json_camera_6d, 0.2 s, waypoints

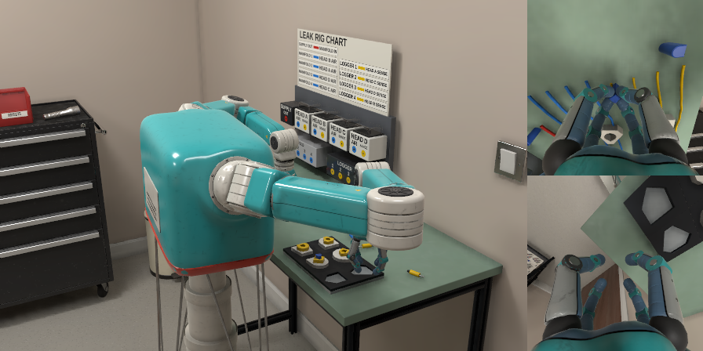R 240 205 1310, 2 94 34, 86 -19 47, 41, tips 0 -28 123, 28 0 123, 0 27 123, -27 0 123. L 67 96 1799, 2 94 35, -56 30 -77, 10, tips 0 11 124, 11 0 124, 0 -12 124, -11 0 124. Base. Camera 752, -2 -94 -35
{"right": {"position": [0.240, 0.205, 1.310], "rotation": [-0.509, -0.287, 0.811, 0.860, -0.192, 0.472], "gripper": 0.041, "thumb": [0.000, -0.028, 0.123], "index": [0.028, 0.000, 0.123], "middle": [0.000, 0.027, 0.123], "ring": [-0.027, 0.000, 0.123]}, "left": {"position": [0.067, 0.096, 1.799], "rotation": [0.829, 0.176, -0.530, -0.558, 0.300, -0.773], "gripper": 0.010, "thumb": [0.000, 0.011, 0.124], "index": [0.011, 0.000, 0.124], "middle": [0.000, -0.012, 0.124], "ring": [-0.011, 0.000, 0.124]}, "base": [0.000, 0.000, 0.000]}

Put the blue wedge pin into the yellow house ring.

{"right": {"position": [0.240, 0.205, 1.310], "rotation": [-0.509, -0.287, 0.811, 0.860, -0.192, 0.472], "gripper": 0.041, "thumb": [0.000, -0.028, 0.123], "index": [0.028, 0.000, 0.124], "middle": [0.000, 0.027, 0.123], "ring": [-0.027, 0.000, 0.123]}, "left": {"position": [0.067, 0.079, 1.793], "rotation": [0.832, 0.175, -0.527, -0.555, 0.301, -0.776], "gripper": 0.000, "thumb": [0.000, 0.003, 0.120], "index": [0.001, 0.000, 0.118], "middle": [0.000, 0.000, 0.118], "ring": [-0.002, 0.000, 0.118]}, "base": [0.000, 0.000, 0.000]}
